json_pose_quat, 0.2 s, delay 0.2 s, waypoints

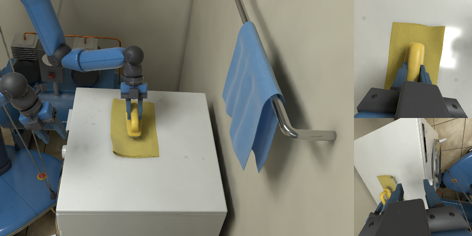R 487 -3 143, 29 30 -91, -64 -64 -42, 51. L 540 307 71, 33 -25 -91, -71 -70 -7, 30. Camera 1271 -488 1109, -41 60 -69, 75 65 12
{"right": {"position": [0.487, -0.003, 0.143], "rotation": [0.199, -0.902, 0.374, -0.080], "gripper": 0.051}, "left": {"position": [0.540, 0.307, 0.071], "rotation": [0.049, 0.900, -0.382, 0.206], "gripper": 0.030}}

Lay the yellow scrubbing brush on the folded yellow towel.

{"right": {"position": [0.486, -0.003, 0.143]}, "left": {"position": [0.539, 0.307, 0.069], "rotation": [0.048, 0.900, -0.382, 0.206], "gripper": 0.068}}
